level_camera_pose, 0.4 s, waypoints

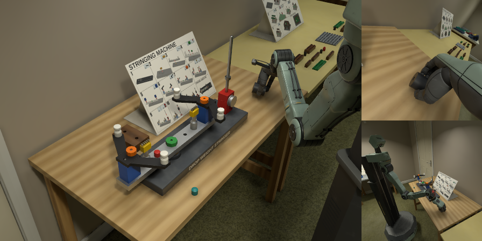R 365 853 1406, -21 98 5, 25 0 97, 41, tips 18 26 148, 27 86 150, 5 87 150, -16 73 145. Base. Camera 895, 0 59 81, 100 -1 0
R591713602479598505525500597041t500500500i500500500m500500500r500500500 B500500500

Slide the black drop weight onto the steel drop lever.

R591711601438576516524500597026t503535489i500476493m500487496
